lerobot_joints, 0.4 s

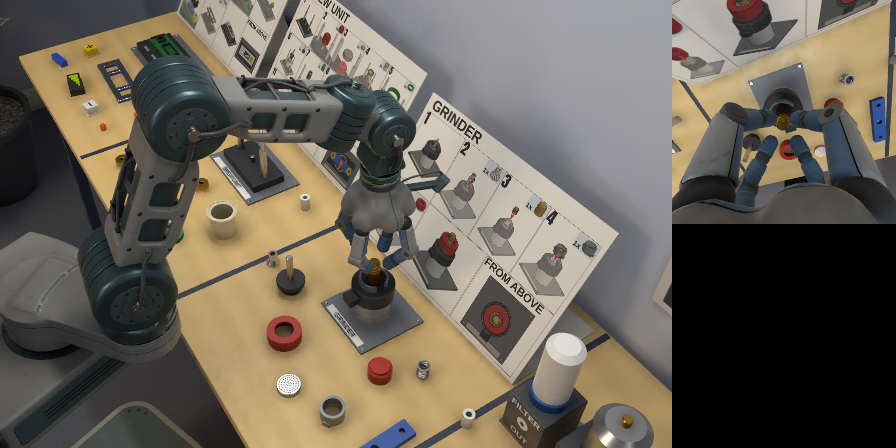R joints 71 -45 17 102 0 62 146, 452 -322 954, -1 0 -100, -99 -13 1, 31, tips 0 -26 157, 24 0 157, 0 24 157, -25 0 156. Torso joints 569. Base. Camera -221 -796 1845, 54 45 -71, 64 -77 0
{"j1.pos": 71.0, "j2.pos": -45.2, "j3.pos": 16.6, "j4.pos": 102.2, "j5.pos": 0.1, "j6.pos": 61.5, "j7.pos": 146.4, "grip.pos": 20, "thumb_x.pos": 0.0, "thumb_y.pos": -25.9, "thumb_z.pos": 156.9, "index_x.pos": 24.1, "index_y.pos": 0.0, "index_z.pos": 156.7, "middle_x.pos": 0.0, "middle_y.pos": 24.5, "middle_z.pos": 156.6, "ring_x.pos": -25.0, "ring_y.pos": 0.0, "ring_z.pos": 156.4, "t1.pos": 569.0, "forward.pos": 0.0, "left.pos": 0.0, "turn_left.pos": 0.0}

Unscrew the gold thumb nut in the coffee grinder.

{"j1.pos": 71.1, "j2.pos": -45.2, "j3.pos": 18.5, "j4.pos": 104.4, "j5.pos": 0.0, "j6.pos": 57.1, "j7.pos": 146.3, "grip.pos": 1, "thumb_x.pos": 0.0, "thumb_y.pos": -13.9, "thumb_z.pos": 157.9, "index_x.pos": 12.6, "index_y.pos": 0.0, "index_z.pos": 157.3, "middle_x.pos": 0.0, "middle_y.pos": 13.9, "middle_z.pos": 157.6, "ring_x.pos": -14.0, "ring_y.pos": 0.0, "ring_z.pos": 157.4, "t1.pos": 569.0, "forward.pos": 0.0, "left.pos": 0.0, "turn_left.pos": 0.0}
